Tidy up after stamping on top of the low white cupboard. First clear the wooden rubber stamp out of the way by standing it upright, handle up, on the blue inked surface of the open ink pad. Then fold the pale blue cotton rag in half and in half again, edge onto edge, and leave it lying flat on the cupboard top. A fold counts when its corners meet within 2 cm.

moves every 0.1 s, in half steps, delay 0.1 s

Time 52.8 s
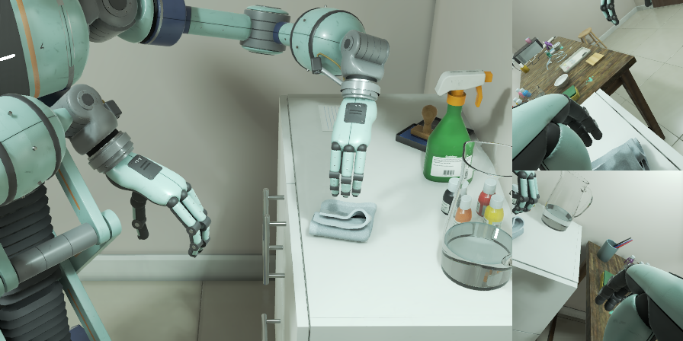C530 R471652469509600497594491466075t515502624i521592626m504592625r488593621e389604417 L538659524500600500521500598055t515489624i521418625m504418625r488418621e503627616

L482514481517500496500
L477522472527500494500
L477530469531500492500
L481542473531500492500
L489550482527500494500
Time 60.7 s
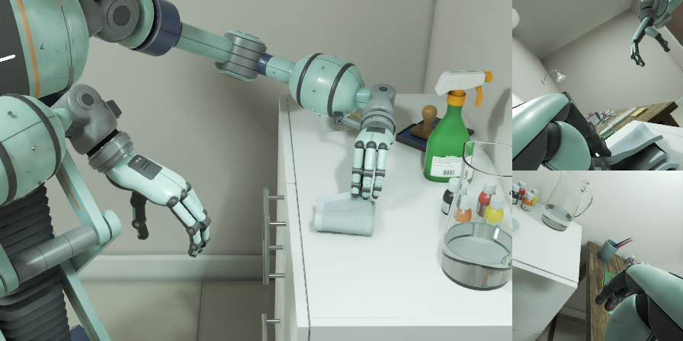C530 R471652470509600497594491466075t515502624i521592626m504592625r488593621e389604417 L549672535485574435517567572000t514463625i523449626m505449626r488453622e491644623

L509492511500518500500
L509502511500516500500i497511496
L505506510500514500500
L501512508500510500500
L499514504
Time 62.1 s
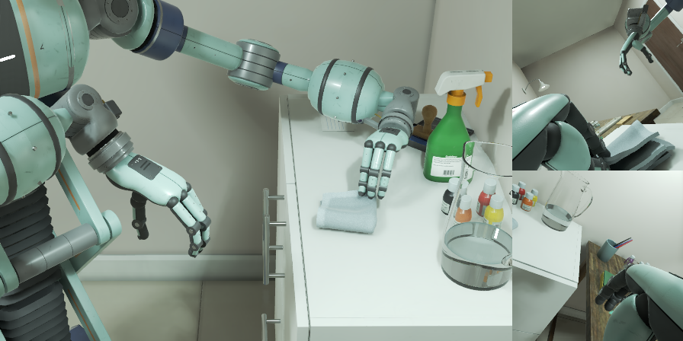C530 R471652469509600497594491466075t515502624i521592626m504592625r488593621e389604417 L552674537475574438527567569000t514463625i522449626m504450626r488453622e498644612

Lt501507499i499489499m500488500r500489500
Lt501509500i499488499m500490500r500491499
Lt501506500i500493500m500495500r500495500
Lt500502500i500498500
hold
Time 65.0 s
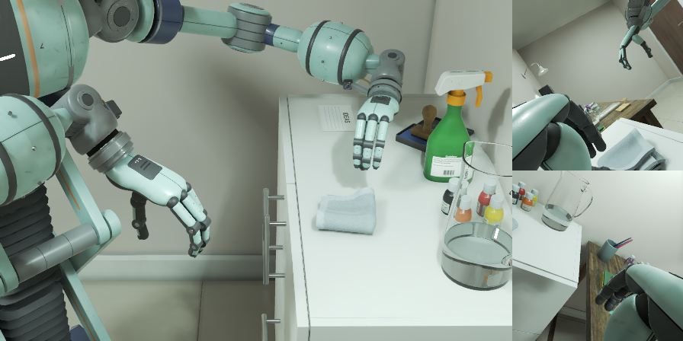C530 R471652469509600497594491466075t515502624i521592626m504592625r488593621e389604417 L550665547484583447524556580019t515470624i521437625m504436625r488437622e494631628

L489498485525498493500
L490500481532498491500
L490500481533496489500
L493500481530496489500
L495508485523496491500
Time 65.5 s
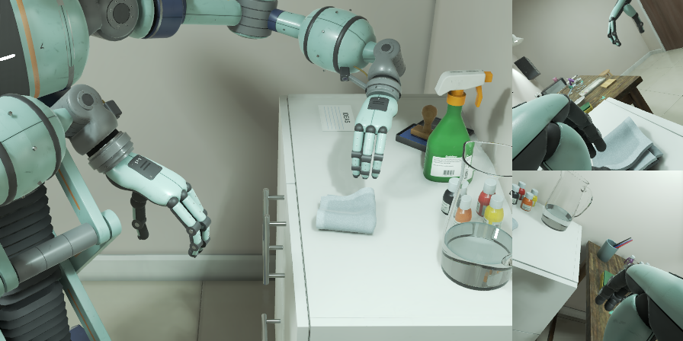C530 R471652469509600497594491466075t515502624i521592626m504592625r488593621e389604417 L549666542491595471525530592019t515470624i521437625m504436625r488437622e497623628

L496514489514498493500
L500522494
L503526500
L506526502500500500500
L507520504
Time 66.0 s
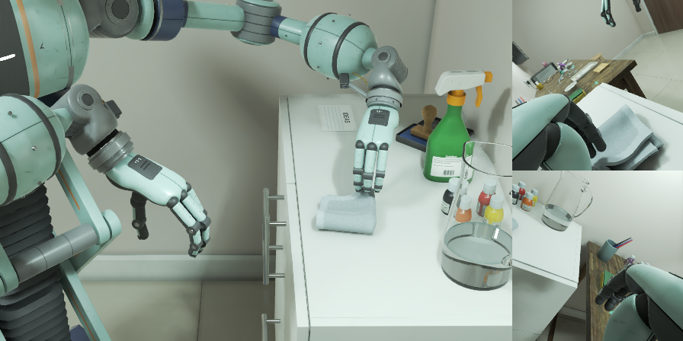C530 R471652469509600497594491466075t515502624i521592626m504592625r488593621e389604417 L550672539494598480525521595019t515470624i521437625m504436625r488437622e499625625

L507516504
L507512504
L505506504
L499500504
L498486506
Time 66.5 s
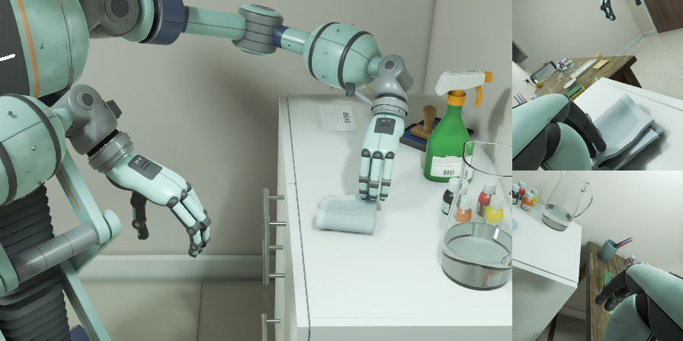C530 R471652469509600497594491466075t515502624i521592626m504592625r488593621e389604417 L553675539494598480525521594019t515470624i521437625m504436625r488437622e500629621

L495474506
L493468508
L492468512496500502500e507494492
L487466521489500504500e499492504
L482464532482498506500
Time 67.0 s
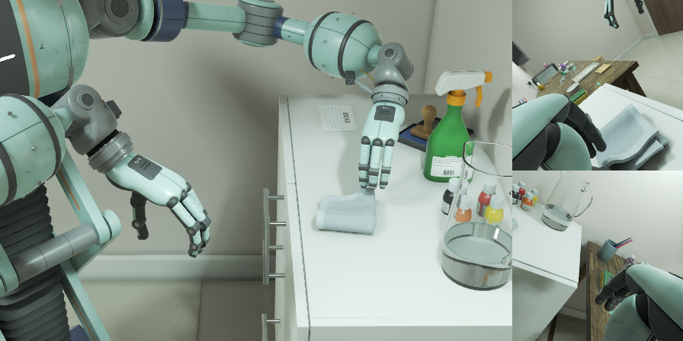C530 R471652469509600497594491466075t515502624i521592626m504592625r488593621e389604417 L552668540494597478525523594019t515470624i521437625m504436625r488437622e500625623

L480468533482498506500
L482476527486500504500
L487486518
hold
hold
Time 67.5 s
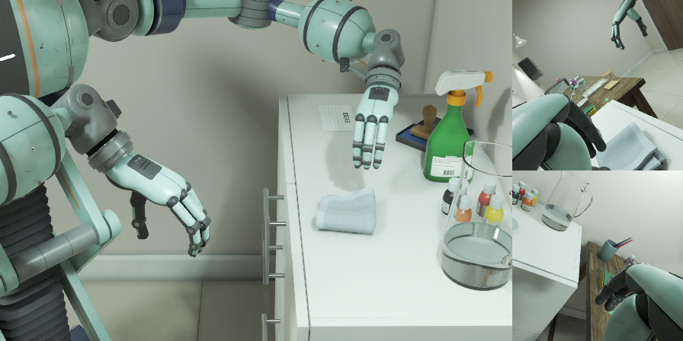C530 R471652470509600497594491466075t515502624i521592626m504592625r488593621e389604417 L549662544491594467524534591019t515470624i521437625m504436625r488437622e497618630

hold
L494506510492498501500
L495514509483496504500
L498522509476496506500
L499526507472494508500
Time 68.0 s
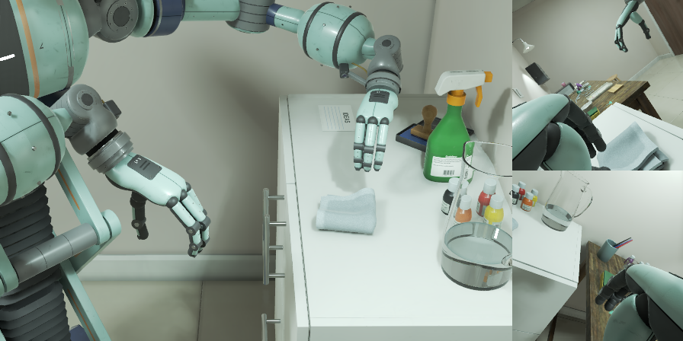C530 R471652469509600497594491466075t515502624i521592626m504592625r488593621e389604417 L550664544489591460522541588019t515470624i521437625m504436625r488437622e496621630

L499530504469494508500
L497528500471494506500
L495526493475496505500e493578459
L494526489482498503500e497568455
L492520482487500502500
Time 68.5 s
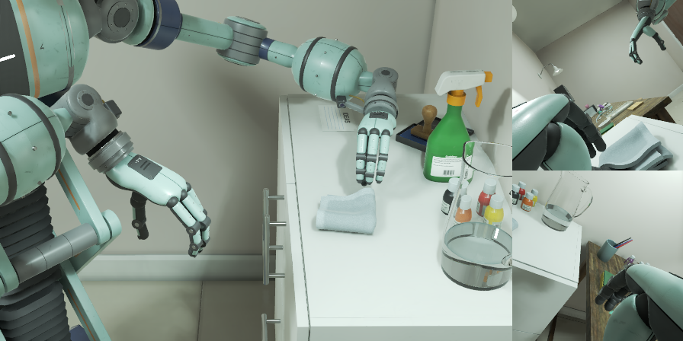C530 R471652470509600497594491466075t515502624i521592626m504592625r488593621e389604417 L551671542487577438516563576019t515470624i521437625m504436625r488437622e491638627

L490510478493500502500
L489506480
L490502481
L492500488
hold
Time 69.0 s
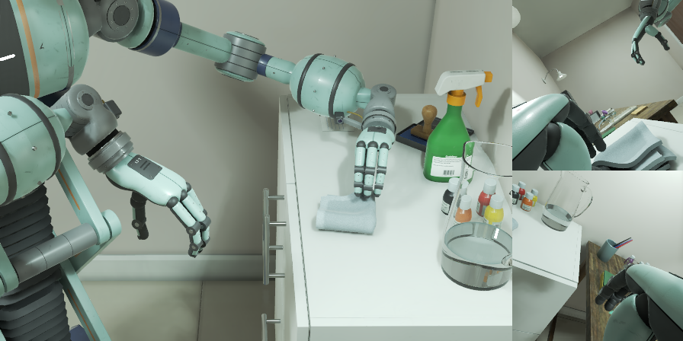C530 R471652469509600497594491466075t515502624i521592626m504592625r488593621e389604417 L549674536486574435515567573019t515470624i521437625m504436625r488437622e491645622

hold
L496498505
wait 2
L498498506t500497500i500503500m500503500r500504500
L499498507t500495500i500504500m500505500r500505500
L501496508i500504500r500505500
L501496508t500496500i500505500m500505500r500505500
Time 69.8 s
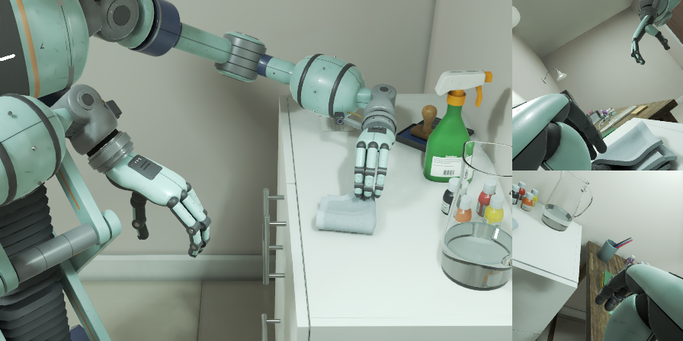C530 R471652469509600497594491466075t515502624i521592626m504592625r488593621e389604417 L550674536486575435515567573012t515467624i521440625m504440625r487440622e491645622

L498496509t500496500i500505500m500505500r500505500
L498496509t500496500i500505500m500505500r500505500
L498498506t500496500i500505500m500505500r500505500
L497498503t500496500i500505500m500505500r500505500
L499494502500506500500t500495500i500506500m500505500r500506500
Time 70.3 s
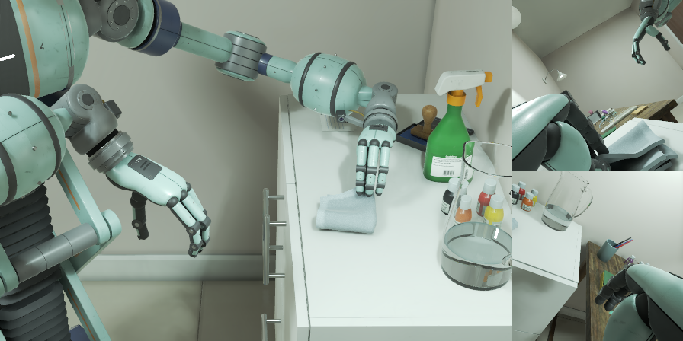C530 R471652469509600497594491466075t515502624i521592626m504592625r488593621e389604417 L550673537486575435515567573002t515463625i521446626m504447626r487448622e491644622

L502490501500512500500t500493500i500507499m500506500
L506494500500518500500i500507498
L506500500500522500500t501489497i499508498m500504498
L503502500500520500500t502483494i499511496m500506496
L500502500500514500500t502479492i498513495m500507496
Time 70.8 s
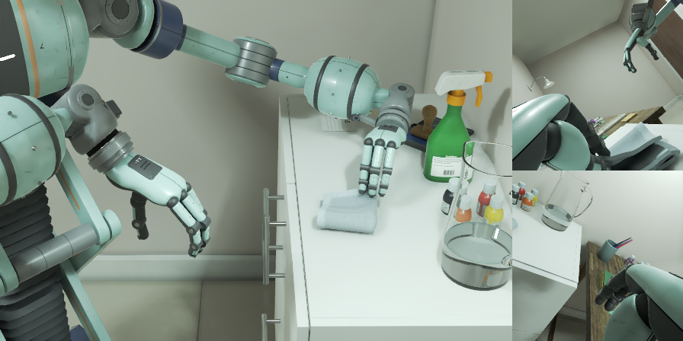C530 R471652469509600497594491466075t515502624i521592626m504592625r488593621e389604417 L552672537477574437525567570000t514463626i522448626m504449627r487453622e496644614

hold
L495500503500502500500
hold
hold
hold
L495502503496500489500
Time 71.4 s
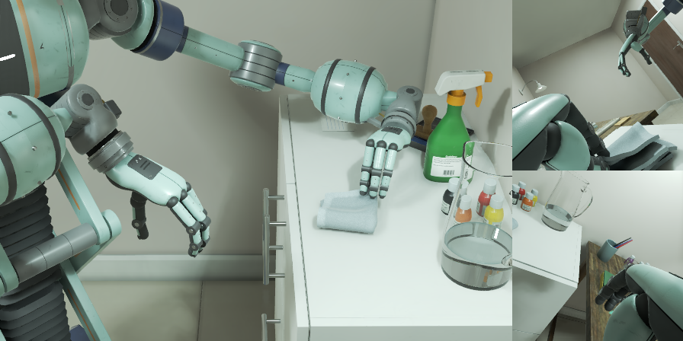C530 R471652470509600497594491466075t515502624i521592626m504592625r488593621e389604417 L552673537474574439529567569000t513462626i521449626m503450626r487453622e499644610

L493504505494500479500
L493504505494498476500
L495504503496498480500
L495502503496500489500
L495500503498500496500
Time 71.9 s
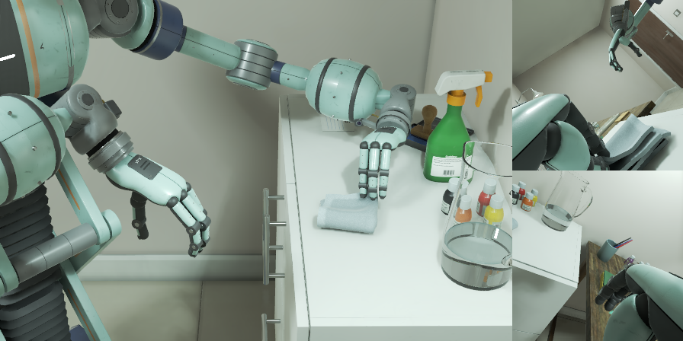C530 R471652470509600497594491466075t515502624i521592626m504592625r488593621e389604417 L552674537485575436539564567000t513462626i521449626m503450626r487453622e497645613

hold
hold
L496496502
L496494502t503486495i500507497m501502498r500496500
Lt502498498i500496500m501493499r500492500
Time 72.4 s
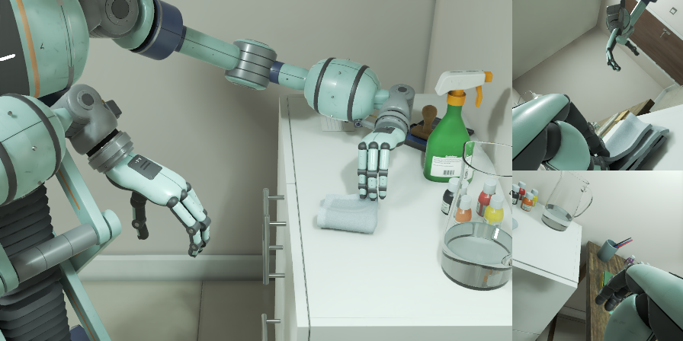C530 R471652469509600497594491466075t515502624i521592626m504592625r488593621e389604417 L552674537487575436540564566000t513462626i521449626m503450626r487453622e496645614

L496496505t502506499i500486501m501488499r499482502
Lt501508499i499488499m501488499r500487500
L496496507t501509500i499491499m500492500
L499496520t500504500i500498499m500497500
L501494533e511490491
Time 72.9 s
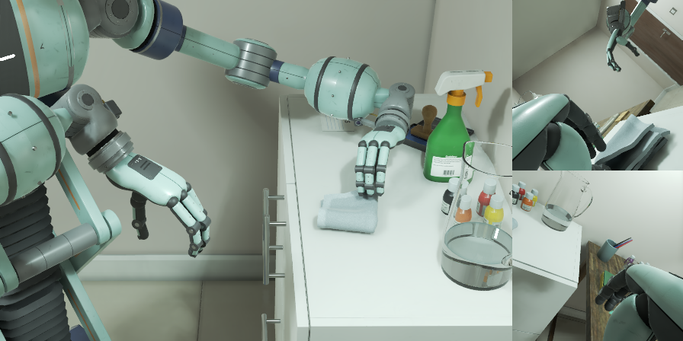C530 R471652469509600497594491466075t515502624i521592626m504592625r488593621e389604417 L552674538486575436540564566018t515470624i521436625m504436625r487437622e496645614

L501490535503498503500
L498484533506494505500
L489472528515490510500
L483462522519486514500
L483462520518486513500
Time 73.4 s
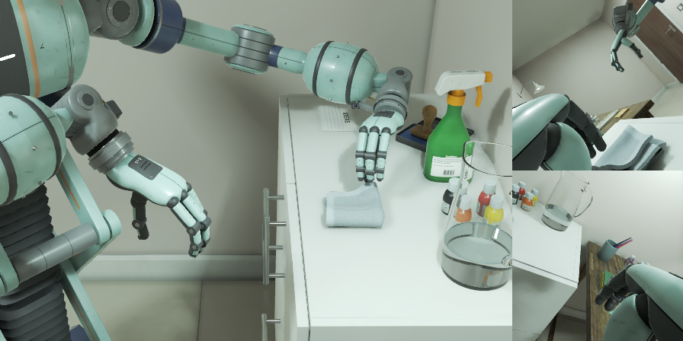C530 R471652469509600497594491466075t515502624i521592626m504592625r488593621e389604417 L552669545485579441533560573019t515470624i521436625m504436625r487437622e495639620

L486472517512490510500
L491486511508494507500
L493496505
hold
hold
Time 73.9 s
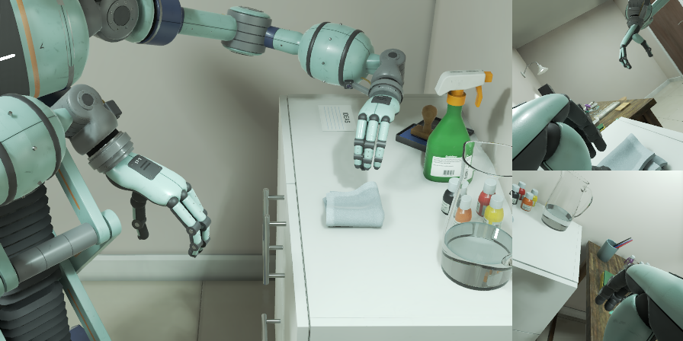C530 R471652469509600497594491466075t515502624i521592626m504592625r488593621e389604417 L551665547483583447524556580019t515470624i521436625m504436625r487437622e494632627

L495506503494492500500t500502500i500498500m500498500r500498500
L496518502489482501500t500503500i500497500m500497500r500496500
L497528500486476504500e474556493
L498530499485472502500
L498526490486476501500
